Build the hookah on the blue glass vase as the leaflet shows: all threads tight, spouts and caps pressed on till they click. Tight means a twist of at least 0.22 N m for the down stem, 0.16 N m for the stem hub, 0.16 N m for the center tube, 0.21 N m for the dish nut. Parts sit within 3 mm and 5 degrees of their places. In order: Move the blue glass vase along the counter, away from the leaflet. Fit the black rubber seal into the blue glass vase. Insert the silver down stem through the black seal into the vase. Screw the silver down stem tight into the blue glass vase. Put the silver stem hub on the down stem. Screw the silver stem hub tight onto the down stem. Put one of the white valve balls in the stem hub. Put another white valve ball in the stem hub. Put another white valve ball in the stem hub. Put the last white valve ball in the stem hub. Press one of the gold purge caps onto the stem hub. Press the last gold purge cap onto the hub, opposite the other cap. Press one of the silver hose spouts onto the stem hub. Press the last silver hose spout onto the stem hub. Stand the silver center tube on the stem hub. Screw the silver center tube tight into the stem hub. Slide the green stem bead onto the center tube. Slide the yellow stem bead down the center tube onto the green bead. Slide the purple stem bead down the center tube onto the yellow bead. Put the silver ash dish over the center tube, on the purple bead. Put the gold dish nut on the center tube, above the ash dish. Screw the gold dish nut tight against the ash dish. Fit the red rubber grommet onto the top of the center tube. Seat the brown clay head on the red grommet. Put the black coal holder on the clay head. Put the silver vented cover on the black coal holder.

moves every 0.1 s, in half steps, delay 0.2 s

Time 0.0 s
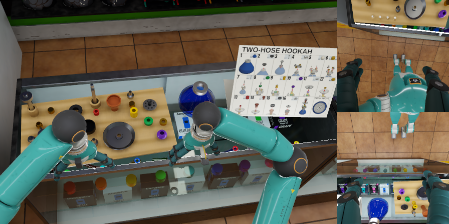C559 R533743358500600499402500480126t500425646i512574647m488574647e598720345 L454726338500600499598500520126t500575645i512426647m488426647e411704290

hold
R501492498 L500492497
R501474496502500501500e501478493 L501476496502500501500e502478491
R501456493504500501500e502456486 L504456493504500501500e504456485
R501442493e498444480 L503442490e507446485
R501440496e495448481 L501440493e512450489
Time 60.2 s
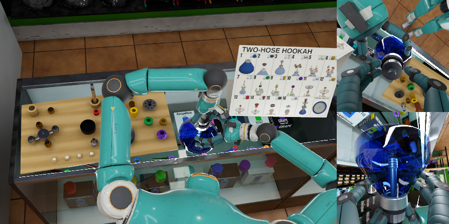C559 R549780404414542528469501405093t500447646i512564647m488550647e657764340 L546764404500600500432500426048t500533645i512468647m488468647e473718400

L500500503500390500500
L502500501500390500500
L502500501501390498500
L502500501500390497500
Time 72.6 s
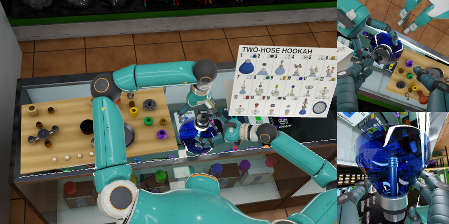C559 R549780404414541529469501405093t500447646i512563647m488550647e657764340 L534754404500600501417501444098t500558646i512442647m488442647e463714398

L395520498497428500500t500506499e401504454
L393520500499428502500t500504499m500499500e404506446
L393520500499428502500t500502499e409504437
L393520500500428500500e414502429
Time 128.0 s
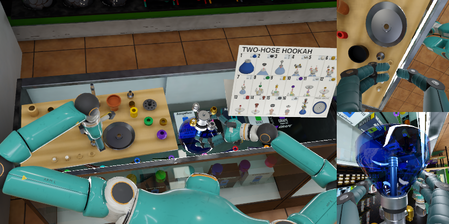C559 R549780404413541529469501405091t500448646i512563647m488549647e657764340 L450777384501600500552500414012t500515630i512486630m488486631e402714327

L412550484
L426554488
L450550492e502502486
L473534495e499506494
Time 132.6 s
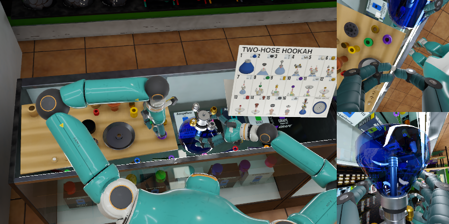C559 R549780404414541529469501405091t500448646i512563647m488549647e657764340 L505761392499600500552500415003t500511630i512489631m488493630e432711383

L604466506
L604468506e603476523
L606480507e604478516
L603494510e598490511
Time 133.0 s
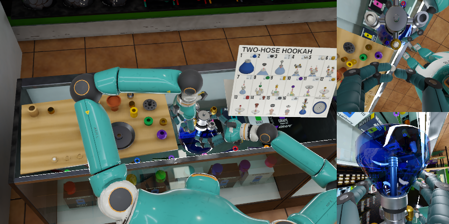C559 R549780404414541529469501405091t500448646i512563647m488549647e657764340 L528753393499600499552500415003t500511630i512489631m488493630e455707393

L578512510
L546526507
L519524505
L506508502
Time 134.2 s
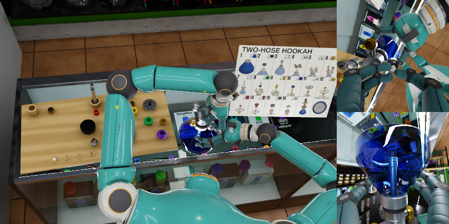C559 R549780404414541529469501405091t500448646i512563647m488549647e657764340 L551756395500600500552500414003t500511630i512489631m488493630e478707396

hold
Lt500499500i500502500
Lt500499500i500501500
Lt500502500i500498500m500498500
Lt500503500i500497500m500497500
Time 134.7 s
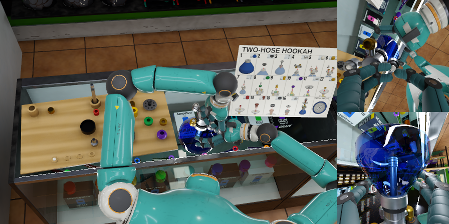C559 R549780404414541529469501405091t500448646i512563647m488549647e657764340 L551756394500600500552500414003t500511630i512489631m488493630e478707396

Lt500504500i500496500m500496500
Li500498500m500495501
hold
Li500500499m500497500
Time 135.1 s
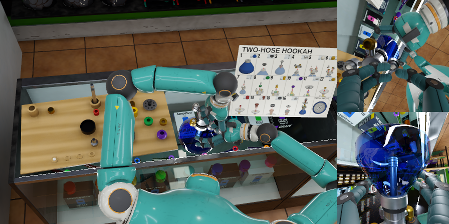C559 R549780404414541529469501405091t500448646i512563647m488549647e657764340 L551756394500600500552500414008t500514630i512487631m488490630e478707396

L499488502m500498500
L499466502
L474456500
L437466495
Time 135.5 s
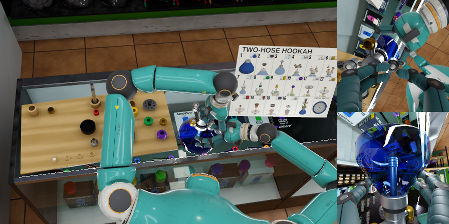C559 R549780404413541529469501405091t500448646i512563647m488549647e657764340 L551755394500600500552500414012t500515630i512486631m488486630e478706396

L407486493
L396506494498500499500e396506484
L396520497e394512477
L398526498
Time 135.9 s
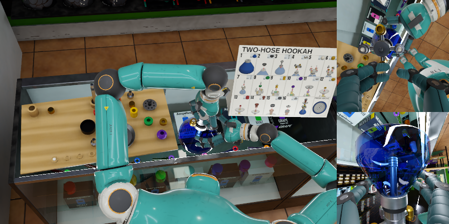C559 R549780404413541529469501405091t500448646i512563647m488549647e657764340 L539748393500600501552501414012t500516630i512486630m488486631e466704394

L398526498
L396530500
L398528501
L398528501
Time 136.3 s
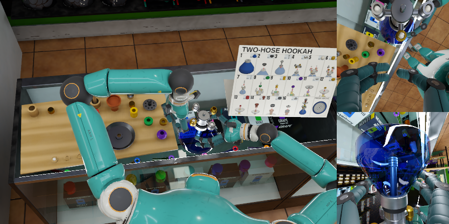C559 R549780404413541529469501405091t500448646i512563647m488549647e657764340 L517753392501600500552500415012t500516630i512486630m488486631e443708388

L398528498e412516427
L398528498e420512418
L399528494e425512409
L398528488e434510401
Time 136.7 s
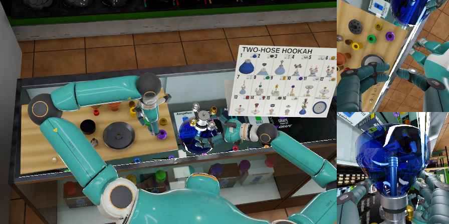C559 R549780404413541529469501405091t500448646i512563647m488549647e657764340 L494759392501600500552500414012t500516630i512486630m488486631e423713375

L399528484e444502392
L399528481
L400526480
L400528477
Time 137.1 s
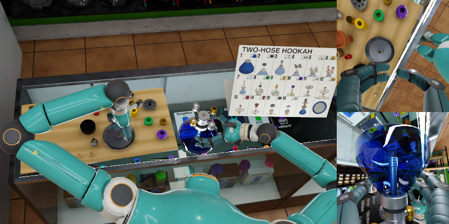C559 R549780404413541529469501405091t500448646i512563647m488549647e657764340 L472766389501600500552499414012t500516630i512486630m488486631e408715353

L400528477
L400528477
L400528477
L400528477500500503500
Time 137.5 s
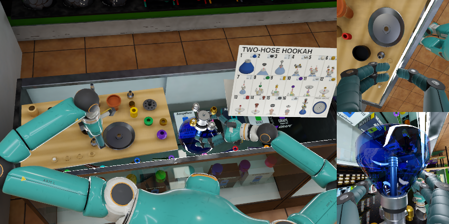C559 R549780404413541529469501405091t500448646i512563647m488549647e657764340 L451771384501600500552499414012t500516630i512486630m488486631e402715328

L401530478e508502431
L403536482e509506445
L412546487e508504462
L426556488
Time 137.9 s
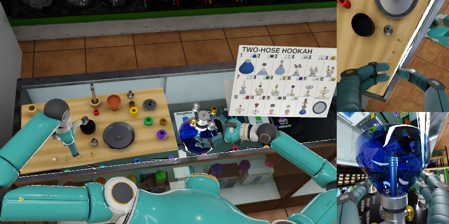C559 R549780404413541529469501405091t500448646i512563647m488549647e657764340 L429778378501600500552500415012t500516630i512486630m488486631e403714309

L448556493
L471554497
L489540501
L499520502
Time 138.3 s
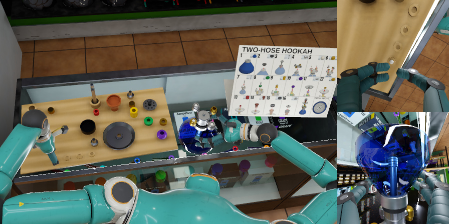C559 R549780404414541529469501405091t500448646i512563647m488549647e657764340 L413789376501600500552499415012t500516630i512486630m488486631e404714304

hold
hold
hold
L502512501
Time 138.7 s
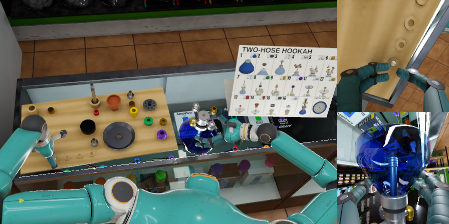C559 R549780404414541529469501405091t500448646i512563647m488549647e657764340 L412794375500600500552500414012t500516630i512486630m488486631e404714305

L503524503
L503524503
L502518501
L502512501
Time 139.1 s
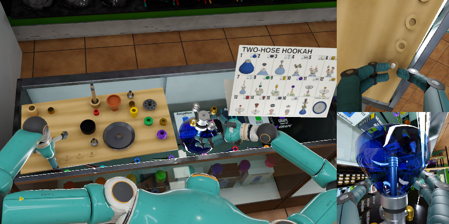C559 R549780404414541529469501405091t500448646i512563647m488549647e657764340 L412797376500600500552500415012t500516630i512486630m488486631e404714306

hold
hold
Lt500496500i500504500m500504500
Lt500495500i500505500m500505500
Lt500495500m500505500
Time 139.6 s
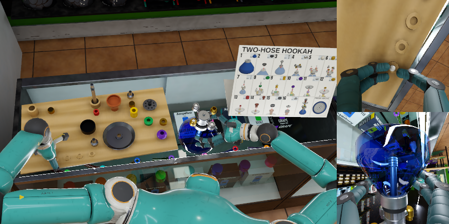C559 R549780404414541529469501405091t500448646i512563647m488549647e657764340 L412799375500600500552500415012t500515630i512486630m488486631e403714307

L499500502t500501500i500505500m500505500
Li500500499m500505500
Lm500505500
Lt500498499i500502499m500500499
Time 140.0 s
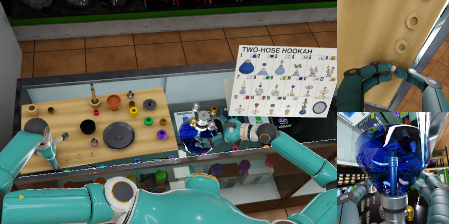C559 R549780404413541529469501405091t500448646i512563647m488549647e657764340 L412799376500600500552500415004t500512630i512490631m488492631e403714307

Lt500497499m500499499
hold
L502498501
L503478503i500503499e499506492
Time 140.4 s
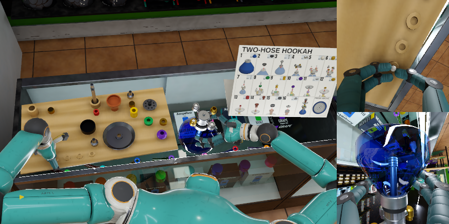C559 R549780404413541529469501405091t500448646i512563647m488549647e657764340 L412799375500600500552500415003t500512629i512489631m488493630e403714307

L509456505t500498499
L538446511
L568444518500498500500
L585448523
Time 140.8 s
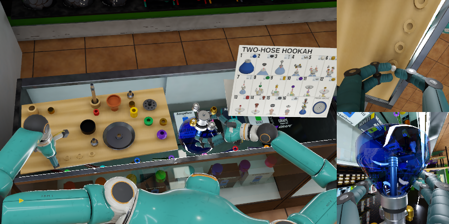C559 R549780404414541529469501405091t500448646i512563647m488549647e657764340 L414792376500600500552500415003t500512629i512489631m488493630e403715305

L593456525498496499500
L598464526498496499500e489506566
L600470526498496499500e490508578
L600470526
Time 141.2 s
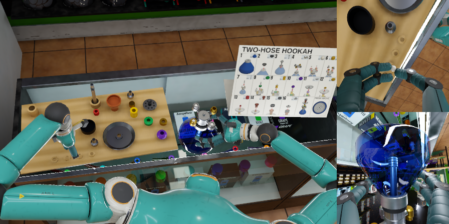C559 R549780404414541529469501405091t500448646i512563647m488549647e657764340 L433782381500600500554500416003t500512629i512489631m488493630e402714312

L599470525500496500500
L599472525500496500500
L600472526500496497500
L599470528500496497500
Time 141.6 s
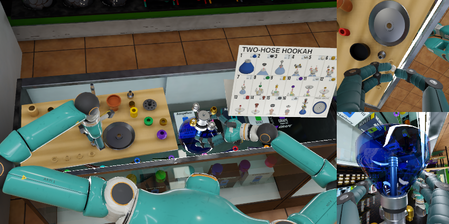C559 R549780404414541529469501405091t500448646i512563647m488549647e657764340 L454775386499600500556501417003t500512629i512489631m488493630e402715331

L599470528498496499500
L600470526500496500500
L599472525500496500500e563490602
L599472525498496499500
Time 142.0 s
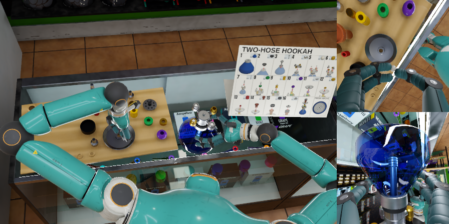C559 R549780404414541529469501405091t500448646i512563647m488549647e657764340 L476768391500600500558500419003t500512629i512489631m488493630e408715355

L599470525500496500500
L599470525501496498500
L599470528501496498500
L599472528e592480555
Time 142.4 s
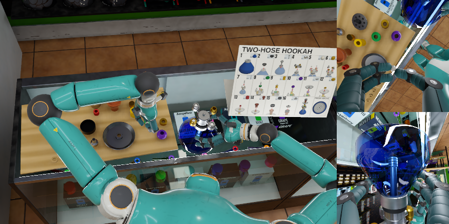C559 R549780404414541529469501405091t500448646i512563647m488549647e657764340 L498762396499600500561500420003t500512629i512489631m488493630e424713377

L599472525500496500500
L599470525
L599472525500496500500
L599474525501496498500
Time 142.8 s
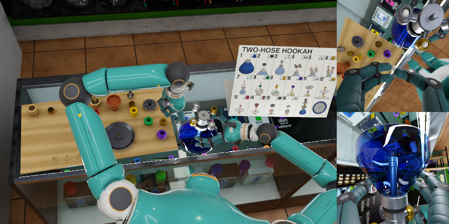C559 R549780404414541529469501405091t500448646i512563647m488549647e657764340 L519755402499600500563500422003t500512629i512489631m488493630e445709389

L598476526501496498500
L599486528
L596500525501498498500e594492505
L570518519
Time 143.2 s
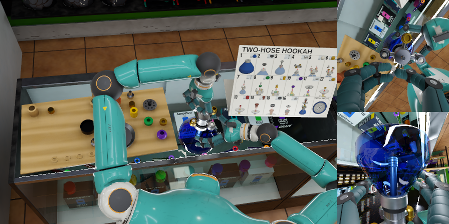C559 R549780404414541529469501405091t500448646i512563647m488549647e657764340 L541749407499600500565500424003t500512629i512489631m488493630e467707395

L539528512
L516522506
L505510504
hold
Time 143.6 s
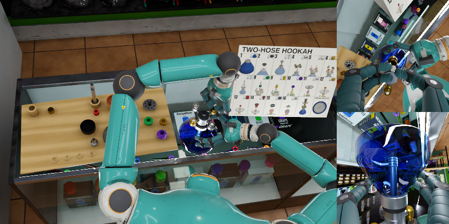C559 R549780404413541529469501405091t500448646i512563647m488549647e657764340 L554753410500600500566500425003t500512629i512489631m488493630e483707396

hold
L497508503
L496514502498498499500
L496514502
L499510502
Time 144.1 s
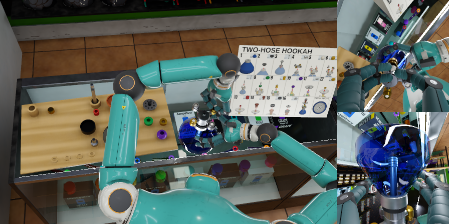C559 R549780404414541529469501405091t500448646i512563647m488549647e657764340 L555755410500600500566500425003t500512629i512489631m488493630e483708397

L500508503
L502504501
hold
hold
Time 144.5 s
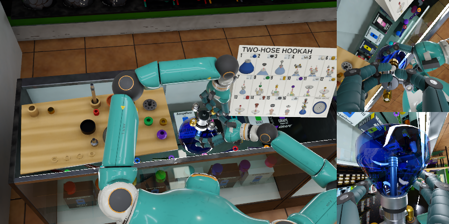C559 R549780404414541529469501405091t500448646i512563647m488549647e657764340 L554756411501600500566499425003t500512629i512489631m488493630e482709397

Lt500499500
Li500501499
Lt500501500i500499500m500499500
Lt500502500i500497500m500497500
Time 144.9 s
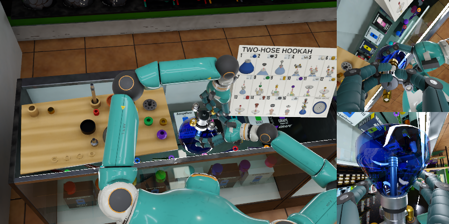C559 R549780404413541529469501405091t500448646i512563647m488549647e657764340 L554756410501600500566499425003t500512630i512490631m488493630e482709397

Lt500504500i500496500m500496500
Lt500503500m500494500
hold
Lm500497501
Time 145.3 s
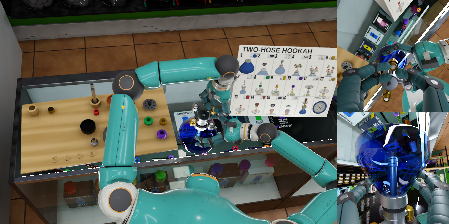C559 R549780404413541529469501405091t500448646i512563647m488549647e657764340 L554756410501600500566499425009t500514630i512487631m488490630e482709397

L499498502
L499482502m500499501
L499464502
L500460503
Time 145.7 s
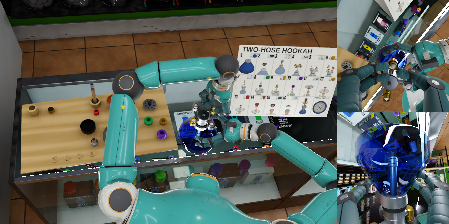C559 R549780404413541529469501405091t500448646i512563647m488549647e657764340 L554756410501600500566499425012t500515630i512485631m488486631e482709397

L500466503
L500482500
L500494500
hold
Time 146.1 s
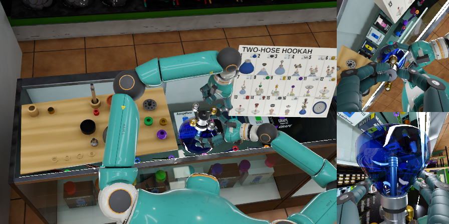C559 R549780404413541529469501405091t500448646i512563647m488549647e657764340 L554748410501600500566499425013t500516630i512485631m488486631e483706396

hold
Lt500502502i500498502m500497502
Lt500514512i500486511m500485511
Lt500533518i500464518m500464518
Lt500549514i500451514m500451514
Lt500543506i500455505m500455505
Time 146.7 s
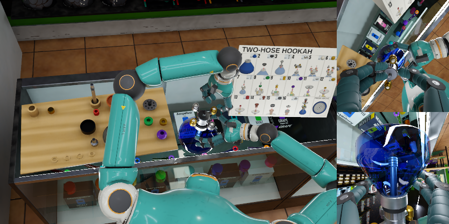C559 R549780404413541529469501405091t500448646i512563647m488549647e657764340 L554748410501600500566499425027t500523637i512478638m488478638e483705396

Lt500530498
Li500487497m500487497
Lt500506498m500495499
hold
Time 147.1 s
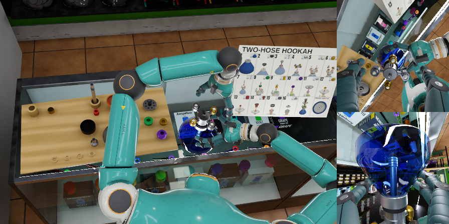C559 R549780404413541529469501405091t500448646i512563647m488549647e657764340 L554748410501600500566499425125t500572647i512429648m488429647e483705396

L493492505500496500500t500489500i500507500m500508500
L484478510500488500500t500487500i500512500m500512500
L467476514500472500500t500488500i500511500m500511500
L448492522500450500500t500492499i500510499m500510499
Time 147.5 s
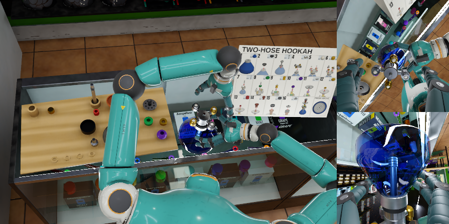C559 R549780404413541529469501405091t500448646i512563647m488549647e657764340 L553746411501600500568499427121t500569646i512431647m488431647e483705395

L439508527500436500500t500494500i500511500m500511500
L443516525499430502500t500495500i500511500m500511500
L449518520499430502500t500495500i500512500m500512500
L456520518500430500500t500494500i500511500m500511500e458496491
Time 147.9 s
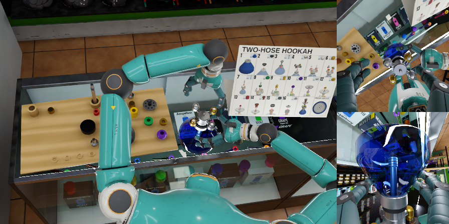C559 R549780404414541529469501405091t500448646i512563647m488549647e657764340 L542745415501600500591500458096t500558646i512445647m488445647e474703395

L458520520500430500500t500493500i500511500m500511500e461494491
L456520518500432500500t500492500i500512500m500512500e462498492
L456526518498432499500t500491500i500512500m500512500e463504495
Rt500517500i500485503m500485500 L456522518500430500500t500491500i500512500m500512500
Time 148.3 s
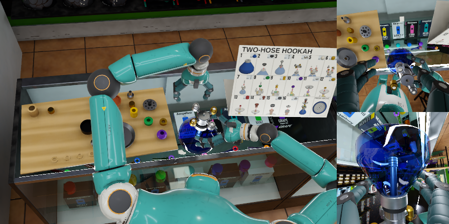C559 R549780404413541529469501405091t500448646i512563647m488549647e657764340 L533749419500600500600500510076t500551646i512458647m488458647e465703393

L456524518499430502500t500491500i500505500m500505500
L456522518500430500500t500491500i500505500m500505500
L455522520500430500500t500488500
L455524520500430500500t500498499i500503499m500503499
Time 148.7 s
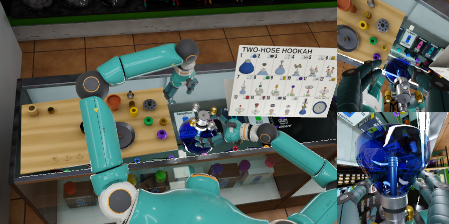C559 R549780404413541529469501405091t500448646i512563648m488549647e657764340 L523754422500600500581500558054t500540646i512469647m488469647e457703392

L458524520500432500500t500493498i500508498m500508498
L456522518500432500500t500498500i500501500m500501500e472500487
L456522518500430500500t500491499i500504499m500504499e473498485
L456522518498430499500t500498501i500497501m500497501
